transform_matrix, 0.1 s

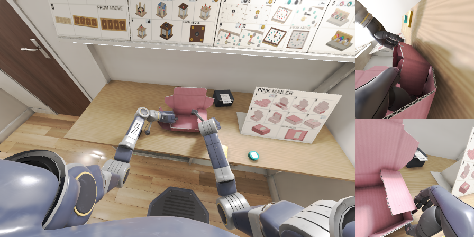R 518 -111 837, 16 16 -97, 75 -66 1, 41, tips 15 19 125, 21 75 125, 4 75 126, -13 76 122, -27 77 110. L 584 112 802, 65 -18 -74, 15 98 -10, 0, tips 15 -43 122, 22 -55 126, 6 -53 124, -11 -43 56, -22 -42 51. Base. Camera 104 10 1472, 59 8 -81, 14 -99 0
right matrix: 0.644 0.749 0.156 0.518 0.731 -0.663 0.164 -0.111 0.226 0.008 -0.974 0.837; gripper: 0.041; thumb: 0.015 0.019 0.125; index: 0.021 0.075 0.125; middle: 0.004 0.075 0.126; ring: -0.013 0.076 0.122; little: -0.027 0.077 0.110
left matrix: -0.744 0.153 0.650 0.584 0.048 0.983 -0.177 0.112 -0.666 -0.100 -0.739 0.802; gripper: 0.000; thumb: 0.015 -0.043 0.122; index: 0.022 -0.055 0.126; middle: 0.006 -0.053 0.124; ring: -0.011 -0.043 0.056; little: -0.022 -0.042 0.051
base: 0.000 0.000 0.000

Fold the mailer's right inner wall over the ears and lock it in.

right matrix: 0.644 0.749 0.155 0.528 0.730 -0.663 0.168 -0.110 0.229 0.005 -0.974 0.837; thumb: 0.015 0.018 0.124
left matrix: -0.751 0.154 0.642 0.583 0.052 0.983 -0.175 0.111 -0.658 -0.098 -0.747 0.795; thumb: 0.018 -0.077 0.102; index: 0.019 -0.035 0.116; middle: 0.004 -0.034 0.111; ring: -0.011 -0.043 0.055; little: -0.021 -0.041 0.051
